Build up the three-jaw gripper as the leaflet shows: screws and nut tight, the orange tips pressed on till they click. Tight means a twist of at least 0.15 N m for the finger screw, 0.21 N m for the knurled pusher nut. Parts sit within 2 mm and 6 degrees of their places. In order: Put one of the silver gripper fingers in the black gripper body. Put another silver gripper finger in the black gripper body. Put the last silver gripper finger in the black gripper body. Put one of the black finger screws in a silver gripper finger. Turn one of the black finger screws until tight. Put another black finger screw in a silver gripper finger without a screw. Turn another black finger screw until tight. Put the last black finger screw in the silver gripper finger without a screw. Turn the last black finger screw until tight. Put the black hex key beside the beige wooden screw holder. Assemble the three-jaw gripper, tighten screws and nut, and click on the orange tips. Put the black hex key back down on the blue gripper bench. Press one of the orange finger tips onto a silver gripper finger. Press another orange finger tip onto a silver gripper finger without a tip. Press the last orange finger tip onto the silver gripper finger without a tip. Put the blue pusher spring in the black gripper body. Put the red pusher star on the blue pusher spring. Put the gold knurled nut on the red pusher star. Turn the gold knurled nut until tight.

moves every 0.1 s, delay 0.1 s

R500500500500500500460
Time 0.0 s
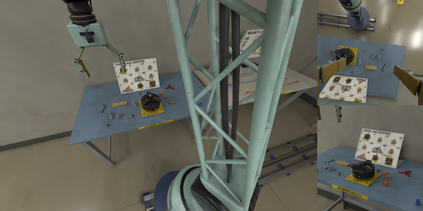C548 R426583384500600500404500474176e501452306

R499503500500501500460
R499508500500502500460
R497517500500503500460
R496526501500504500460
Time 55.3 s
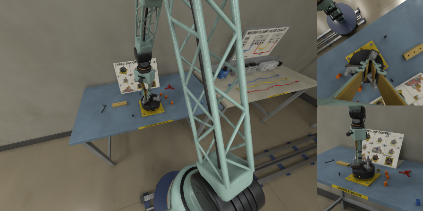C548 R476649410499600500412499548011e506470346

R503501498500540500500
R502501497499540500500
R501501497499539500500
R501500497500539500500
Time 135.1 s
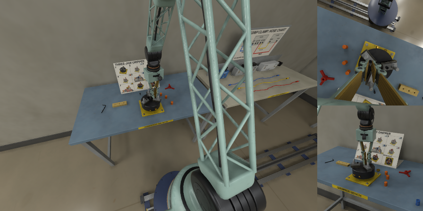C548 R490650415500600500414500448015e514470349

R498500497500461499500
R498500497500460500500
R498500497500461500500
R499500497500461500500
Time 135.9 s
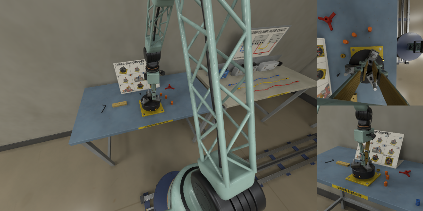C548 R489650412500600500526500403020e513469348

R502500497500464500481
R501500499500479500500
R500500500500498500500
R499500501500518500500
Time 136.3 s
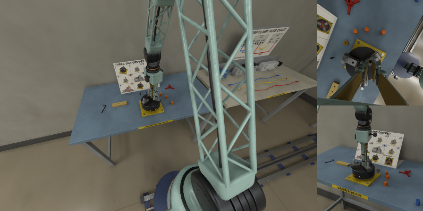C548 R490650411500600500555500416012e514469347

R499500502500533500500
R499500503500539500500
R499500503500540500500
R500500503500540501500
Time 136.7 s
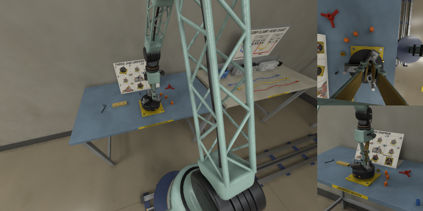C548 R489650412501600499502499400011e513469348

R501500503501539501500
R501500503501539500500
R501500503500539499500
R502500502500539499500
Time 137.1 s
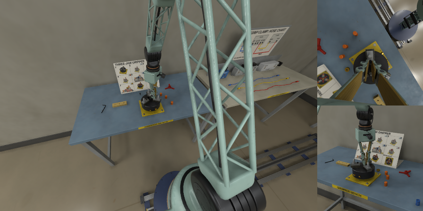C548 R490650414500600500444500417011e514470349

R502500502501539500500
R502500501501536500514
R501500501500521500508
R500500500499502500500
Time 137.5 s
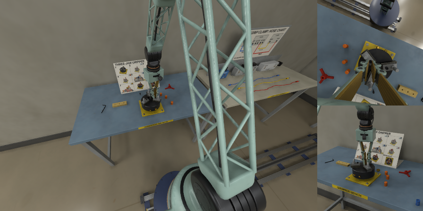C548 R491650415500600500412500453015e514470349

R499501499500482499500
R498501499500467499500
R497500497500461500500
R498500497500460500500
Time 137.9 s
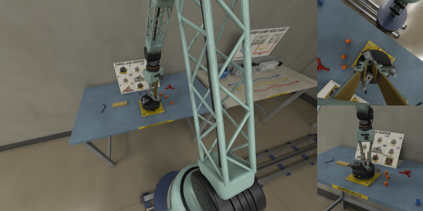C548 R490650414500600500432500426019e514470349

R499500497500460500500
R499500497500461500500
R499500497500461500500
R500500496500461500500
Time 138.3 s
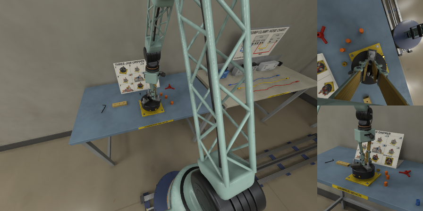C548 R489650413500600500487500401019e513469348

R501500496500461500500
R501500497500460500500
R501499498500464500481
R500500499500480500500
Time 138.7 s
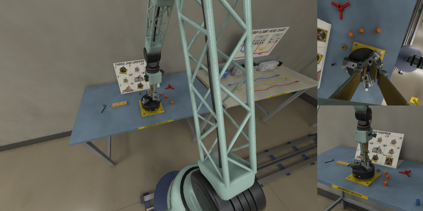C548 R490650411500600500552500415019e514469347

R500500500500498500500
R499500502500518500500
R499500503500533500500
R499500503500539500500
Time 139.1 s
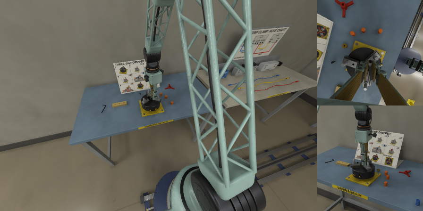C548 R490650412500600500533500406012e513469348

R500500503500540501500
R500500503500540501500
R501500503500539500500
R501500503500539499500
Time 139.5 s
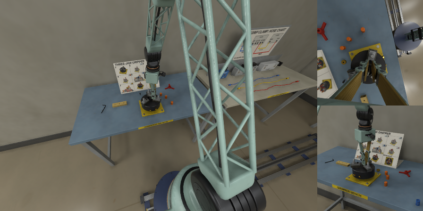C548 R489650413499600499479499402012e514469349

R502500502501539499500
R502500502501539500500
R502500502500539500500
R503500502499536499514
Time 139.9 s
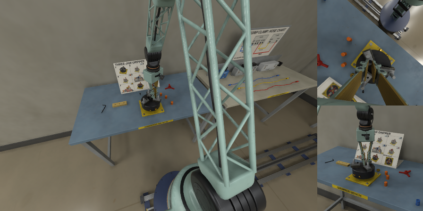C548 R490650414500600500427500432012e514470349

R502500500500521499507
R500500499501502500500
R499500498501482500500
R498500499500467500500
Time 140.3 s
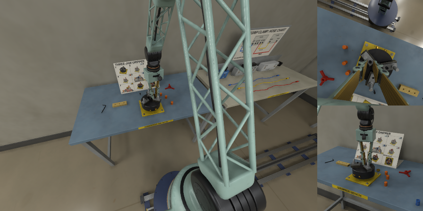C548 R491650414500600500414500448022e514470349

R497500498500461500500
R497500498500460500500
R498500497500460500500
R499500496500461500500
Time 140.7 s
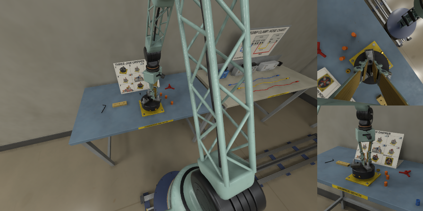C548 R490650413500600500465500406020e514470349

R500500496500461500500
R500500497500461500500
R500500497500461500500
R501500496500460500500
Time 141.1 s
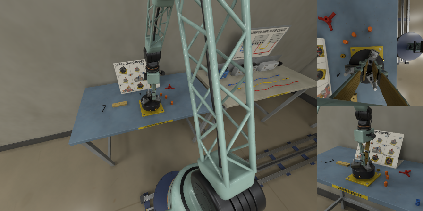C548 R489650412500600500525500403020e513469348

R501499497500463500500
R501499499500478500500
hold
hold
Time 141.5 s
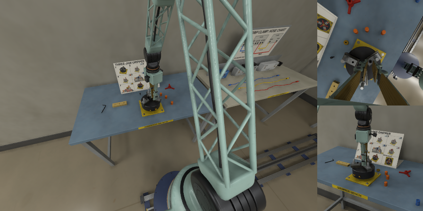C548 R490650411500600500558500418020e514469347

hold
R500500500500501500481
R500500501500505500500
R499500502500519500500
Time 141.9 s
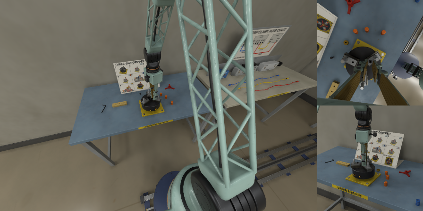C548 R490650411500600500556500417020e514469347

R499501503500533500500
R499501503500539500500
R499501503500540500500
R500500503500539500500
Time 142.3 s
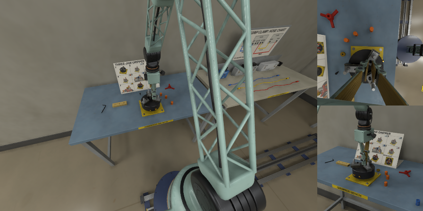C548 R489650412500600500509500400011e513469348

R500500503501539500500
R501500503501539500500
R501500503501539500500
R502500502500539500500
